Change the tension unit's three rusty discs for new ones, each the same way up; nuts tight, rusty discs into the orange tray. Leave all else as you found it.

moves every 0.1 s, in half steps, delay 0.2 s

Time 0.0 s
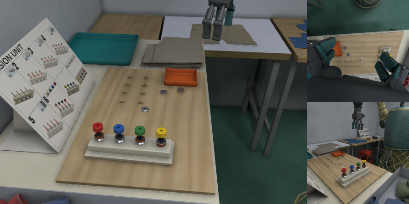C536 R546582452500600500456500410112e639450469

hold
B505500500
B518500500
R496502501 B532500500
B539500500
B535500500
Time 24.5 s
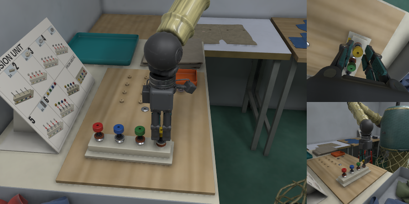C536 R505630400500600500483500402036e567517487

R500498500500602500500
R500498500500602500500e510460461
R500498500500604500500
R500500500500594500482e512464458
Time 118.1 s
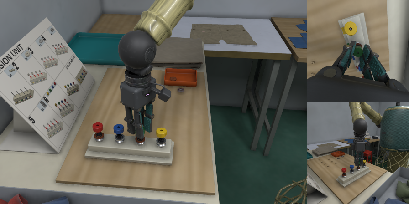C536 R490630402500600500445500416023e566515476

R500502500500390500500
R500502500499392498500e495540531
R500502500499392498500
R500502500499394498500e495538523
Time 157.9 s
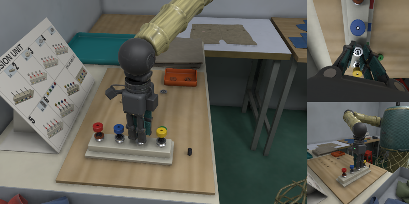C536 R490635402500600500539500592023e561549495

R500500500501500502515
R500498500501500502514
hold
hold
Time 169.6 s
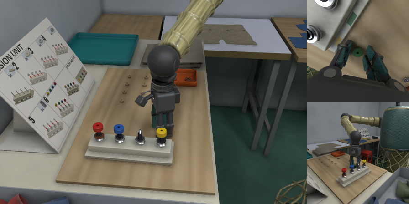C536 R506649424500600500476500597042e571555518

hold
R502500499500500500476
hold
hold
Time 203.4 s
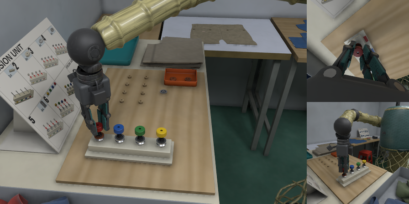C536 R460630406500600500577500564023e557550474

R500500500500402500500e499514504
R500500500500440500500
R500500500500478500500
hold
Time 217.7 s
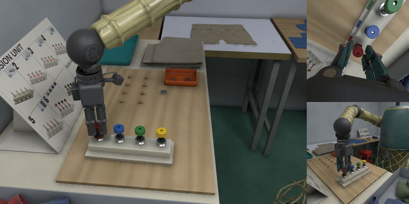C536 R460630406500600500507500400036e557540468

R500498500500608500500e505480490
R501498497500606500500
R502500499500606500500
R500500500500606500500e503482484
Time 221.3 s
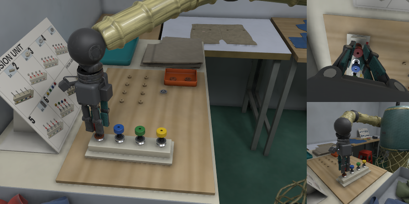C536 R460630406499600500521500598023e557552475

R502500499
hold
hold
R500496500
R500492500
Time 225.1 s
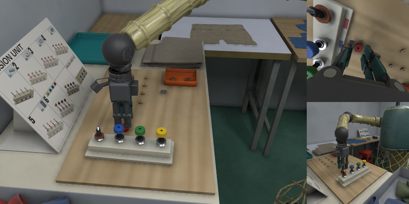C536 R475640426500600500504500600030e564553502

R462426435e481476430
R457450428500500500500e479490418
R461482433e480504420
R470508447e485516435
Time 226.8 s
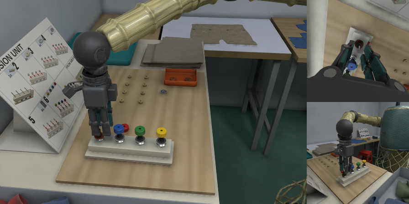C536 R463632406500600500504500600030e557552478

hold
R501500497500500500478
hold
R500500500
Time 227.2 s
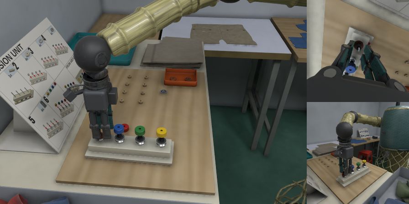C536 R463635406500600500504500600030e557553478

Re501506504
hold
hold
hold
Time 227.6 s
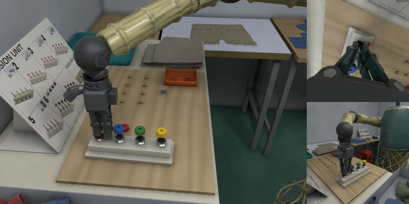C536 R463635406500600500504500600011e557554478

R500478500
R501454502
R503440501e504468505
R501438497e506472504
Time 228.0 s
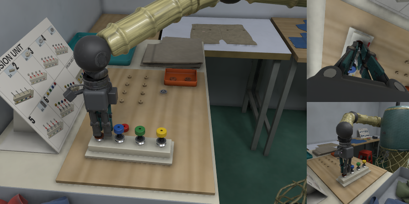C536 R463633406500600500504500600011e557553478

R508448485
R517466467
R528492438
R536522419e492508463
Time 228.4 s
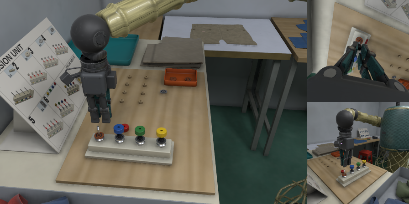C536 R464621405500600500504500600011e558547478

R533556420e492532463
R524578437
R518584452
R513578464
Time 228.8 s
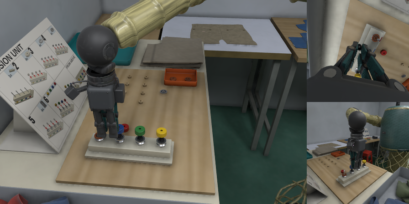C536 R471625390500600500504500600011e557548471

R510566478e498540488
R505554490
R501538497
R502524499
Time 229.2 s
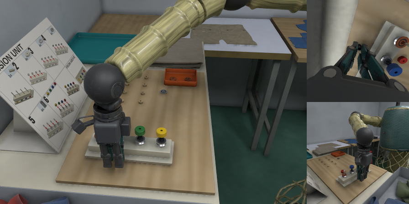C536 R474642382501600500504500600011e555557465

R502512499
R500504500500500500514
R500500500500500500512
hold
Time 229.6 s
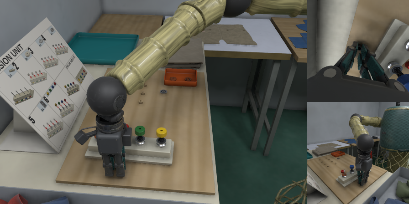C536 R474648381500600500504500600011e555560465

hold
hold
hold
R500480500
R500462500500500500516
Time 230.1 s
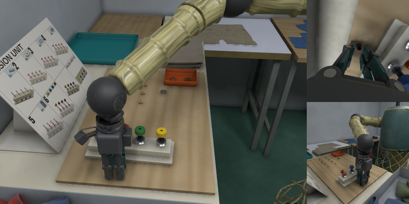C536 R474648381500600500504500600023e555560464

R497452505e501480508
R494452513
R483442526
R478430541
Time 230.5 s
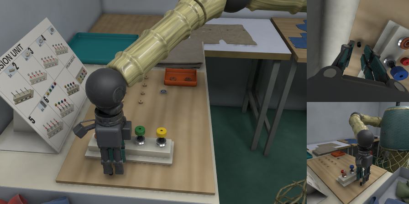C536 R474641382500600500504500600039e555556466

R471424554e507464527
R469434559e507476529
R466460562e506490525
R464484564e502500520
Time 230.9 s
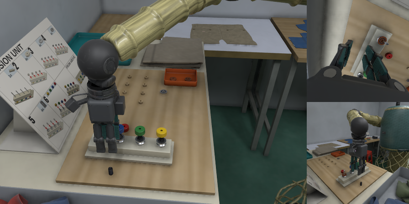C536 R469627390500600500504500600039e556549470

R471506554e501512516
R478518541
R487522523
R495518510
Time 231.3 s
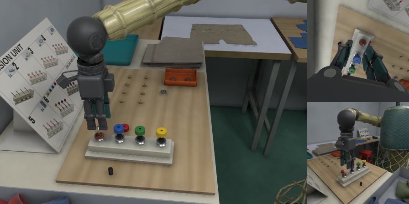C536 R462622403501600500504500600039e557548475

R501510502
hold
R500500500
hold
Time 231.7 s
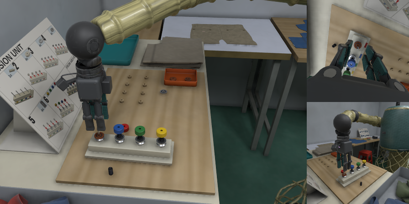C536 R460626406501600500504500600039e557551475

R500502500
R498516501
R497534499
R497544499
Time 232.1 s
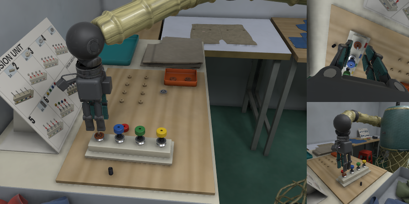C536 R460627406500600500504500600039e557551475

R500546500
R501536502
R501522502e501516504
R500510500e501512504
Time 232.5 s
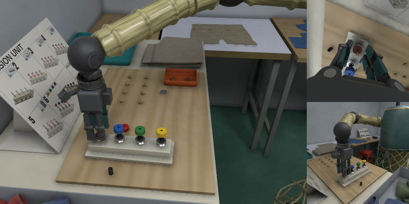C536 R460636406501600500504500600039e556555474

hold
hold
R500498500500500500479
hold
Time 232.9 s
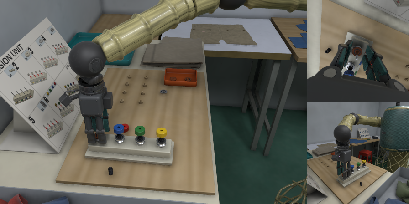C536 R460638406500600500504500600039e556558474

hold
hold
hold
hold
hold
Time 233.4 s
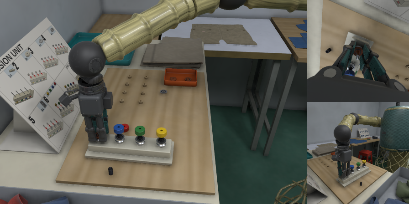C536 R460638406500600500504500600023e556558474

hold
R500488500
R500474500
R500456500
R501446502
R501444502e504472507
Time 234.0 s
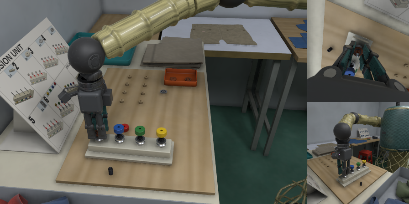C536 R460635406500600500504500600023e556556474

R503454503e503482509
R511462515
R523470532
R540486558498502501500
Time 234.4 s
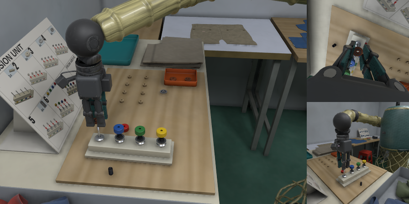C536 R460624407500600500504500600023e557550476

R556502581e529480608
R560512594499502498500e535490613
R560516594e539494607
R562518591e541494600
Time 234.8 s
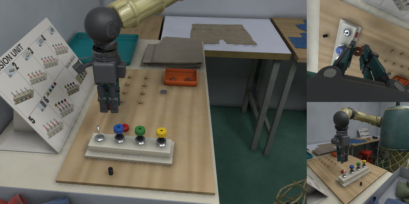C536 R470622420499600500505500600023e561544492

R564520591499502498500e547492598
R562518591e550494593
R560518594e553498590
R562516593e556498587
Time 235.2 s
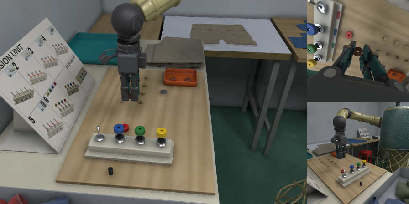C536 R483626440499600500506500600023e571542515

R563516595499502498500e562498587
R562516593e562500581
R563520591e562502574
R562518591502502499500e565502571
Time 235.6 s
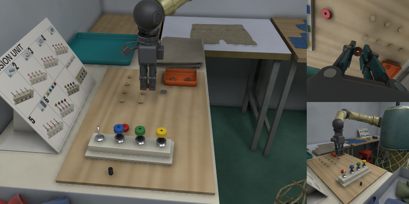C536 R496629461499600499507501600023e583541534

R560516594e569506570
R562516593e572504567
R562518591499502498500e576504564
R557516589e573502556
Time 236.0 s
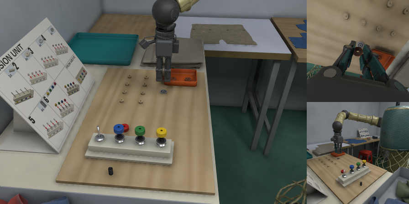C536 R510633481499600500508500600023e598542551

R553514584e569506549
R547514571e562510543
R537518555502502499500
R524520534
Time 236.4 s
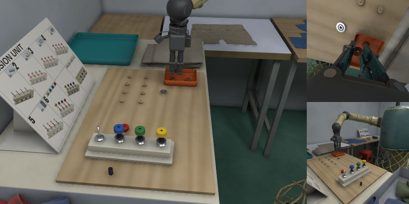C536 R522637499500600499509501600023e615543564

R512518517
hold
R500502500
hold
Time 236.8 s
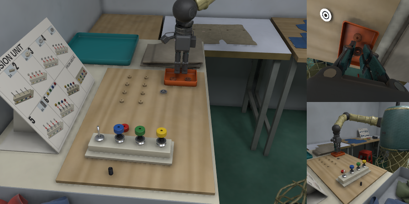C536 R526641506500600500510500600023e622544568

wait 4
R499498498
hold
hold
R499500498
hold
R501508496
R500520494
R500528494e496518501
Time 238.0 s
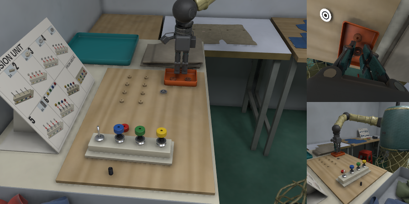C536 R526641506500600500510500600023e622544568

R499526496
R500518500
R500506500
R502500499500500500514
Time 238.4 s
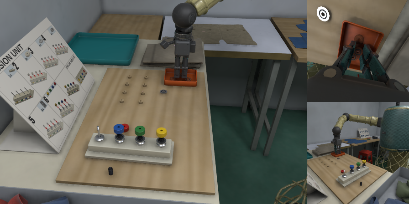C536 R526646505500600500509500600023e620547568

R502500499500500500511
R500500500
hold
hold
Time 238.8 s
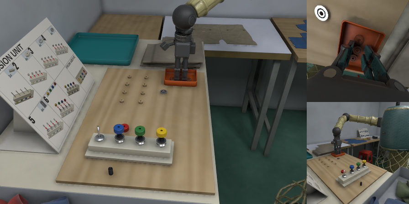C536 R526647505500600500509500600037e620548568

hold
R500492500
R500482500
R500474500
R497470497500500500506
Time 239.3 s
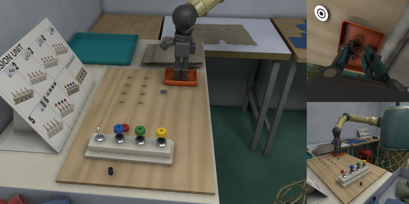C536 R526646505500600500509500600034e620547568

R491466486e497490497
R481468473500502500500
R463482451500504500500
R447494433499504498500e430498454
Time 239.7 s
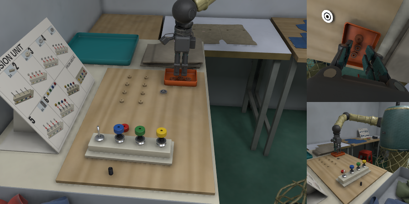C536 R525640504500600500509500600040e620544567

R442502424499504498500e429506452
R445506430500504500500e431508449
R456508443501504502500e446508459
R467512456
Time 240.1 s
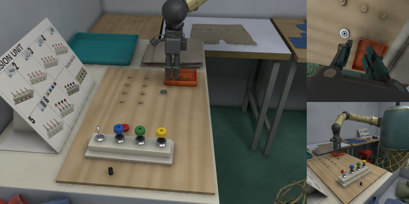C536 R515638491501600500512500599040e608544559

R479514473
R491514486
R498508494
hold
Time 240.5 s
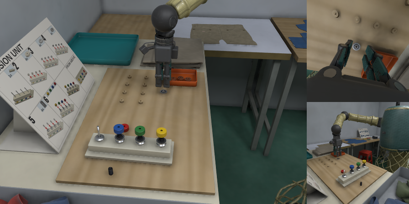C536 R508640482500600500514500599040e598545551

hold
R504512499
R508526498
R506534498e499524503
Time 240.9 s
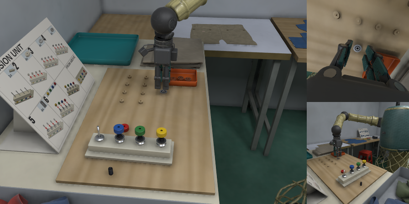C536 R507641481500600500514500599040e598546551

R501534497
R500528500
R500516500
hold
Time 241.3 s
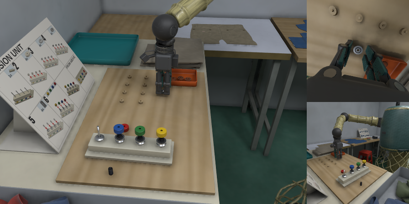C536 R508648481500600500514500599040e597550551

hold
R500504500500502500479
hold
R502504499500500500500
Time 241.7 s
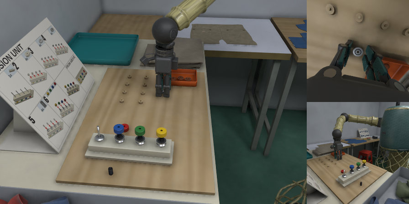C536 R508650481500600500514500599040e597550551

hold
hold
hold
R499488498
R499470498
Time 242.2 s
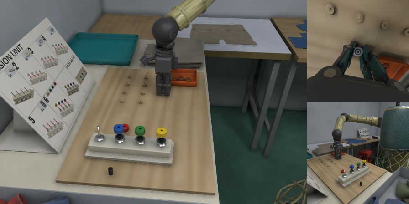C536 R508650481500600500515500599023e597550551

R499452498e508478504
R501446496e508480504
R491450484
R479458467
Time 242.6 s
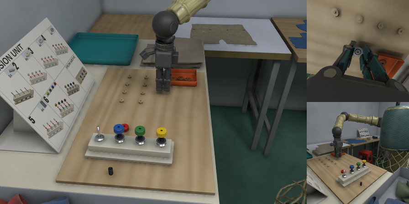C536 R508643480500600500515500599023e598547551

R459468440e455488454
R444476419e439496436
R440482408e433500425
R440482406e436500422
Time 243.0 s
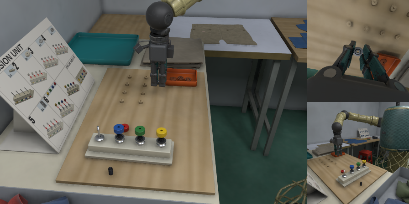C536 R502634471500600500515500599023e593543546

R442484406e440500419
R442484406e440504414
R440486406e443508411
R440486406e450508411
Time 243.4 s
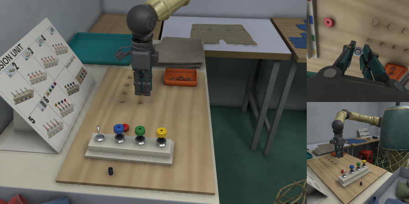C536 R489631451501600500515500599023e579543529

R440486406e452508406
R442486407e455508403
R444486413e462508405
R446486419e467510406
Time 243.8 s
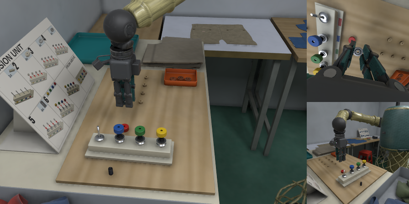C536 R476628431501600500515500599023e567545509

R453488427e474512414
R460490437e479510423
R468496447e485510435
R474502460e489514449
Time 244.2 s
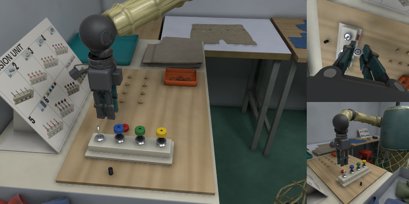C536 R465625414501600500515500599023e560548488

R484508476
R490510489
R496510495
R499506498
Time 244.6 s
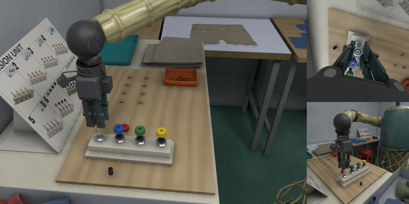C536 R460626406500600500515500599023e557550476

R500504500
hold
hold
hold
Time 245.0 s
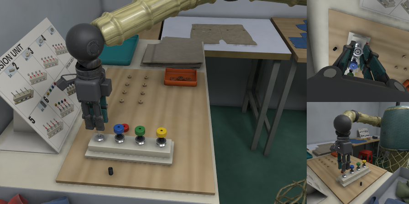C536 R460627406500600500515500599023e557551475

hold
hold
R501498502
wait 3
R502500499
R502502499
R503504501
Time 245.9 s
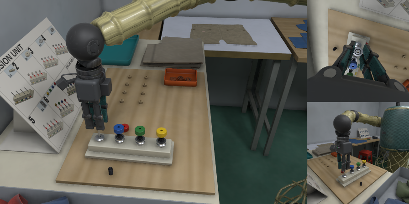C536 R460627406500600500515500599023e557551475

R500508500
R500510500
R500510500
R500508500
